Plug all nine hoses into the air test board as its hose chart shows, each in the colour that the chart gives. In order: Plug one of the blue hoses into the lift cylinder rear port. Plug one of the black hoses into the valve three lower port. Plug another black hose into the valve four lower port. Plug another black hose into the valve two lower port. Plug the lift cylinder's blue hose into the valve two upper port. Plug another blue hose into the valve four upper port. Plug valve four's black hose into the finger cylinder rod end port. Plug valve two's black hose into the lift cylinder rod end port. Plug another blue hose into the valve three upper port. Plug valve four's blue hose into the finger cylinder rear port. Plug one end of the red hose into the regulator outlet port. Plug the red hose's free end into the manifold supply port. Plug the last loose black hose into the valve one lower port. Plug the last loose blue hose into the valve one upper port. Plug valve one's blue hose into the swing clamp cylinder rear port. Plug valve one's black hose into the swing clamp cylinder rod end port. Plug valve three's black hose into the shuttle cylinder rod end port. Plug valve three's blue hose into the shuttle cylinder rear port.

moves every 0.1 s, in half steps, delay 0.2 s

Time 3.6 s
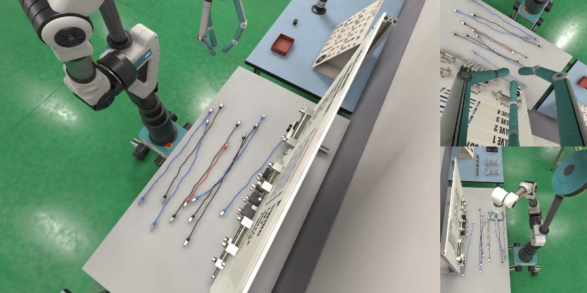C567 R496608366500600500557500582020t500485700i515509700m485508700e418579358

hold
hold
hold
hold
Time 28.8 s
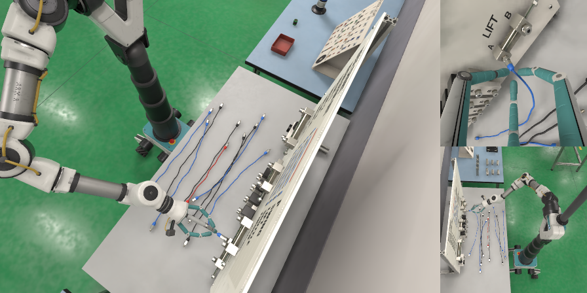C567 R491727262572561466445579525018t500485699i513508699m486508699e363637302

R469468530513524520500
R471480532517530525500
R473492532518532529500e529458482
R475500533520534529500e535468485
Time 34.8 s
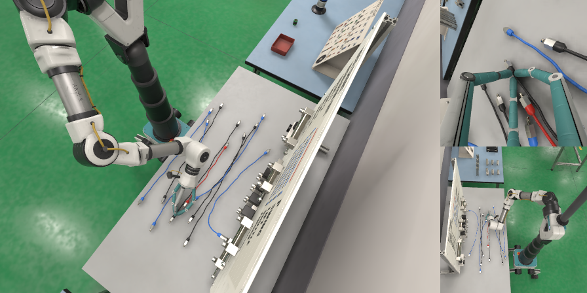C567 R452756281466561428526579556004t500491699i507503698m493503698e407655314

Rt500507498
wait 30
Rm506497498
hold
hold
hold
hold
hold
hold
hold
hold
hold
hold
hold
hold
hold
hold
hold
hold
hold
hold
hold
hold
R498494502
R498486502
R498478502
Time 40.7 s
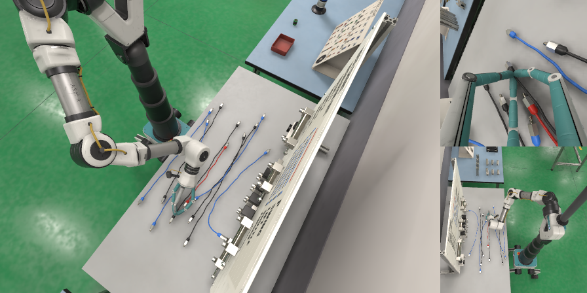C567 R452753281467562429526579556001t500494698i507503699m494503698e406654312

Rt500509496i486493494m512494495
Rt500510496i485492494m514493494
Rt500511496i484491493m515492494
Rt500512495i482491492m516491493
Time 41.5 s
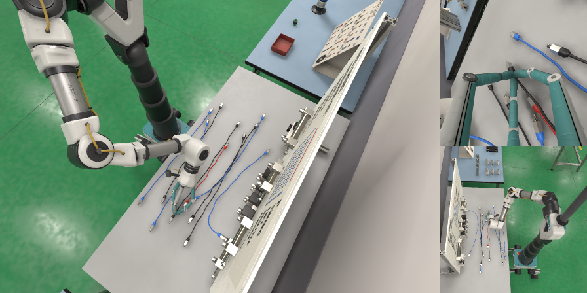C567 R452750281466561429526579556000t500495698i506503699m494503698e405652311

R499476504500498500500
R501456506498496500500
R506438511498488500500
R512422518498478500500i478487489
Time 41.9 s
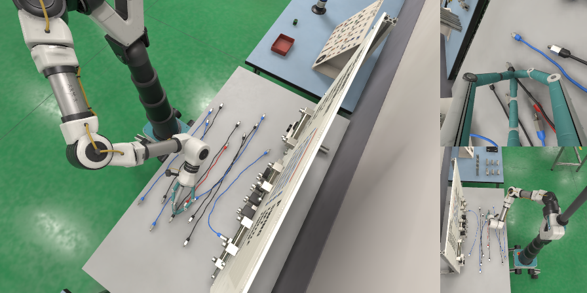C567 R452748281467562428526579556000t500495698i505503699m494504698e405652311

R519420525496468499500e476458468
R524426532496460499500
R533440537496456499500t500516493
R539452538496452499500
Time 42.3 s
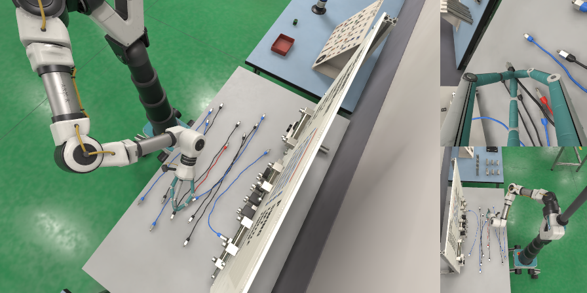C567 R455737283477561424519579558000t500495698i505503699m494504698e401647307

R543464539494452499500
R545474539494452499500
R549484539494452499500
R551490538496452499500
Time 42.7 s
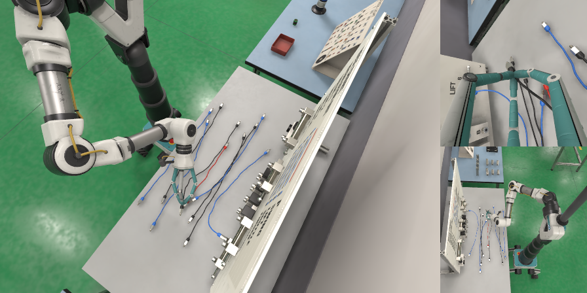C567 R463729288498559419503581559000t500495698i505503698m494504698e399642303

R555496536496450499500
R558502533496450497500
R558508533496450497500e486496496
R559510529496450499500e482500497
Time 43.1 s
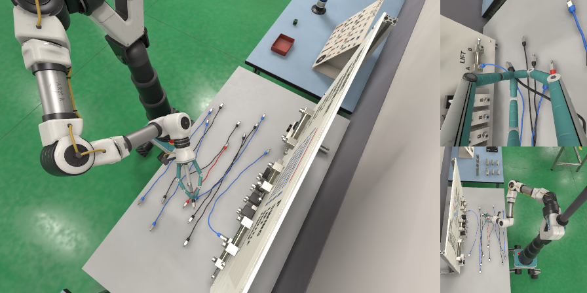C567 R473728294521557421487582556000t500496698i505503698m494503698e399640303

R559514527496450499500e478504499
R559516525496450499500e472508500
R560520521496450497500
R560522519496450497500
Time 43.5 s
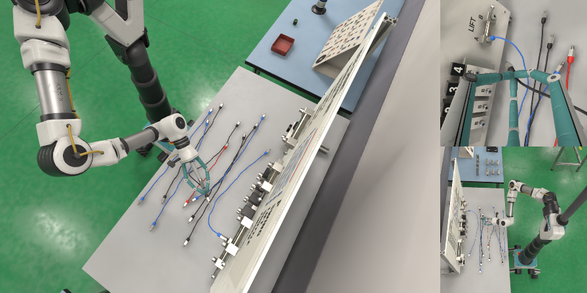C567 R485730299542555428473583548000t500496698i505503698m494503698e397640302

R561524515496450497500e478502499
R561524511496450497500e480502499
R558526504496452499500
R557524496496456499500
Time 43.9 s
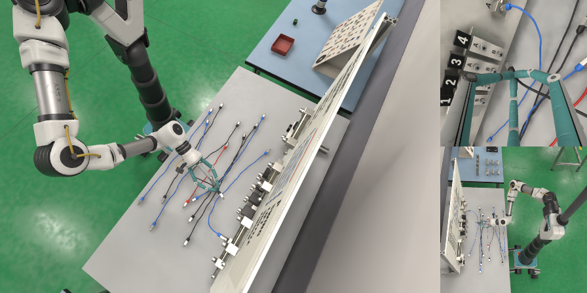C567 R496734302561553441462585537000t500496697i505503698m494503698e395640302

R550520493496464499500
R539514494498476500500
R525508496500486500500
hold
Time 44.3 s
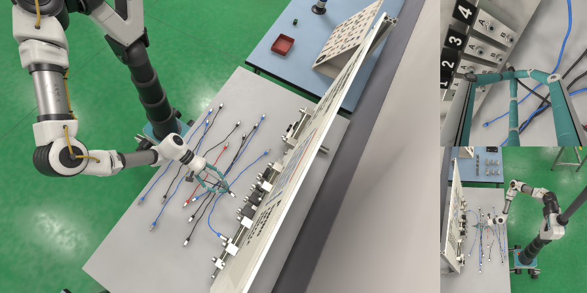C567 R506738302573552456455586526000t500496697i505503699m494503698e394640302

hold
R502498502500498500500
R502496502
hold
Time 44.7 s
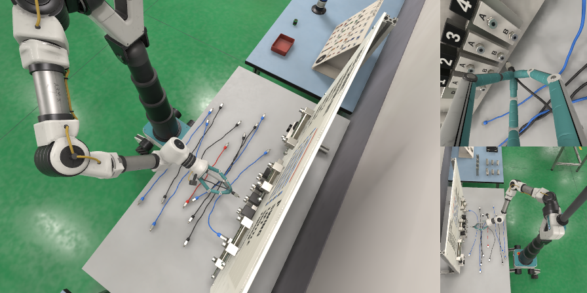C567 R509739302575552459454586524000t500496697i505503699m494503698e395640302

hold
R506494501
R510492497
R517490492
R520490491
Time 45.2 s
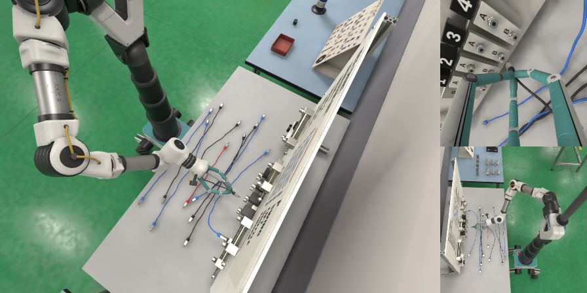C567 R509739302575552460454586524000t500496697i505503699m494503698e395640302

R520492491498500498500
R518494490499500496500
R513498492495498493500
R511500494494496489500
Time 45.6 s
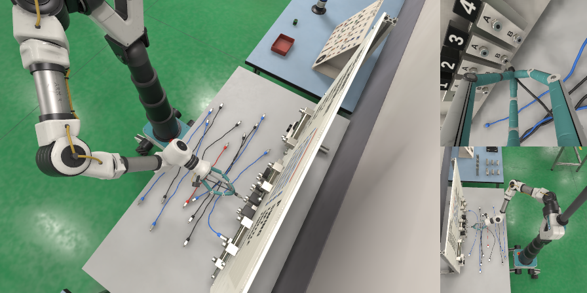C567 R512738300576551460454586523000t500496697i505503699m494503698e397640302

hold
R507500495
hold
hold
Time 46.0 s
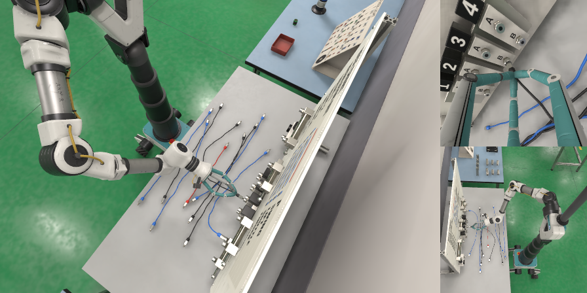C567 R514738299578547459458588521000t500496697i505504698m494504698e397642303

hold
R511494495
R515492492
R522490489
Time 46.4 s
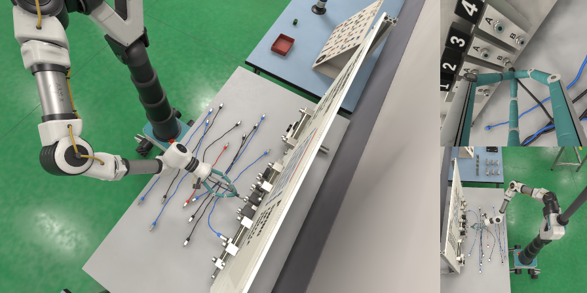C567 R514738299579546460458589520000t500496697i505504698m494504698e397642304

R524488485
R525486483m521487490
R525484481
R525486481
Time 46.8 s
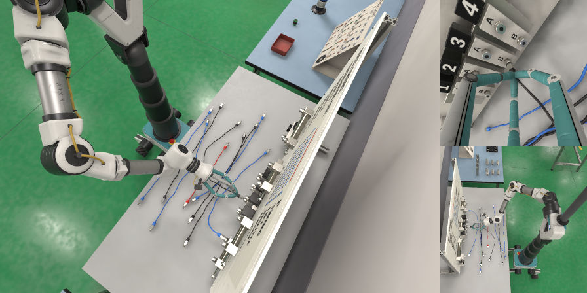C567 R515738298579547460458588520000t500497697i505505698m494505698e398642304

Rt500513495
hold
hold
R513490494t500498501i496495498m503495499
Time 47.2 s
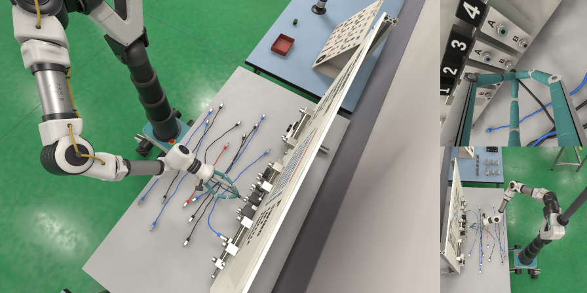C567 R516737297579547460457588521000t500499696i505506698m494506698e398642303

R507492497t500505498i487489494m512490495
R502494500t500512495i479484489m521485490
R495496505e498498498
R491498509
R491498509
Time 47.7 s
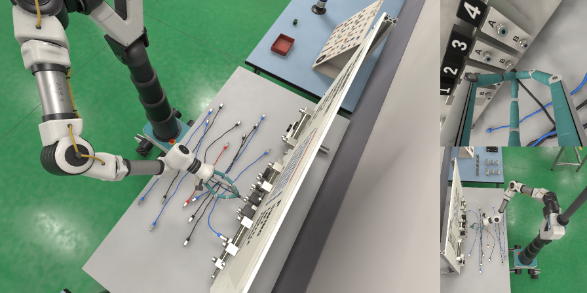C567 R516737297579547460458588520000t500498696i505506698m494506698e398642303

R491498509
Rt500510496i482487492m518488492
Rt500509497i485489493m515490493
Rt500511496i482488491m518489491
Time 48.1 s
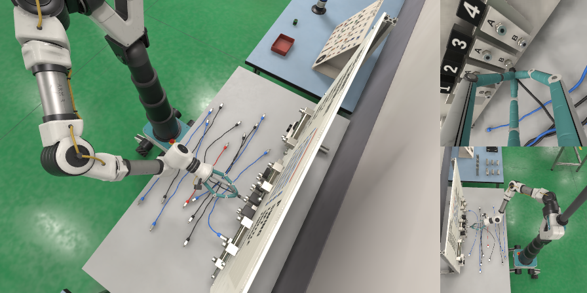C567 R515737298579546459458589520000t500497697i505505698m494505698e398642303

Rt500514494i479487489m521488489
Rt500515494i478486489m522487489
R497496506t500512495i481487490m519488490
R497496504t500503498i492494495m509494495
R499496504t500492502i504501500m497501500
Rt500488502i508504501m493504501
R499496504t500488502i508505501m492505501
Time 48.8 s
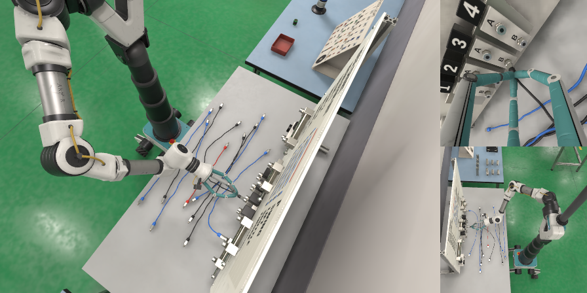C567 R515738298579546459459589520000t500496697i506504699m494503699e398642303

Rt500495501
Ri502501500m498501500
Rm501500500
Ri499499500
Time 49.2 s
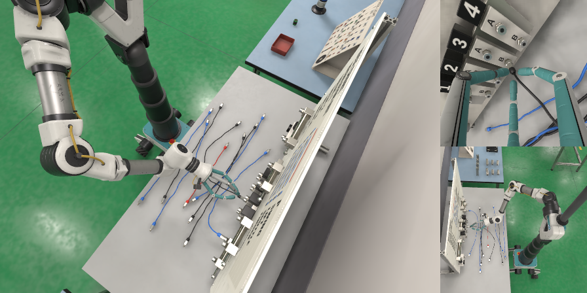C567 R515737298579546459459589520020t500484700i514509700m486508699e398642303

hold
Rt500498500i501500500m499501500
R495492505m498501500
R491484509t500499500
R484474516
R480466525500496500500
R484464542500490502500
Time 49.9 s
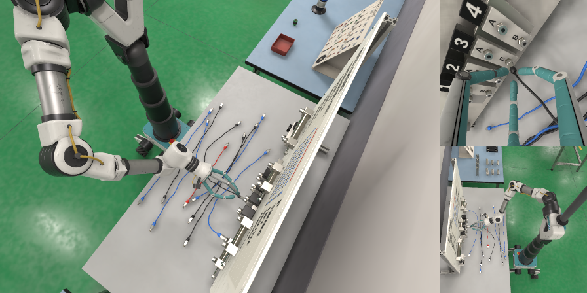C567 R514736299579546459458589520022t500483700i515508699m485509699e397641303

R496466558499482504500
R513474579499474506500
R527484595501466506500e517482494
R535494608501460508500e531486498
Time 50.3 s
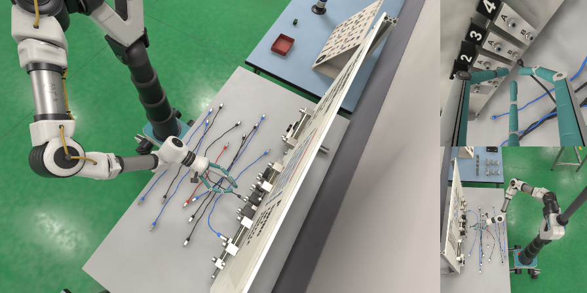C567 R512731306581547464456588517022t500483700i515508699m485509700e394638301

R540500615501456508500e538488501
R537508619501454510500e531502507
R535510620501454510500e525514512
R531514622501454510500e527514512
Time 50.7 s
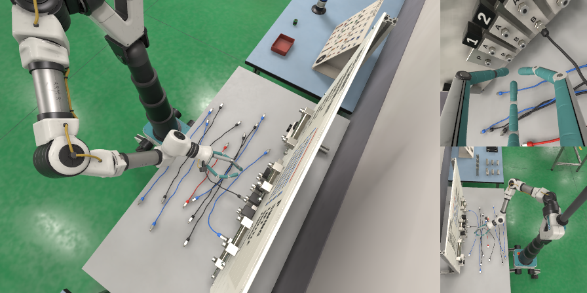C567 R518731324584551483449586507022t500483700i515508699m485509699e398636301

R529516623501454510500
R525518623501454508500
R521520622501456508500
R515522619501458510500
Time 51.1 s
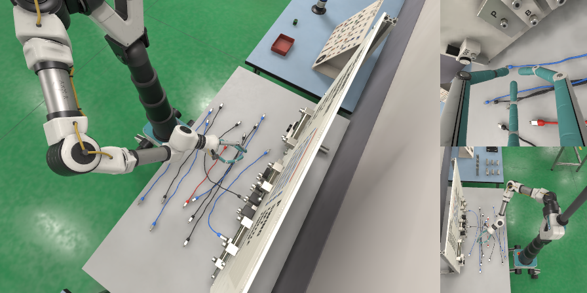C567 R523734345583556505445583494022t500483700i515508699m485509699e404638303

R510522613501460510500
R508522600501464508500
R506520586501472506500
R503516563501482504500
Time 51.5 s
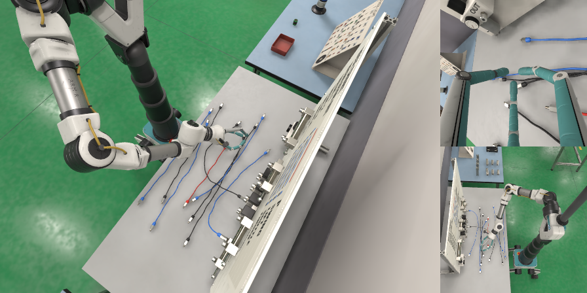C567 R526738365577560524444580480022t500483700i515508699m485509699e412640306

R504510543
R503506525
R500500514500498500500
R499498506
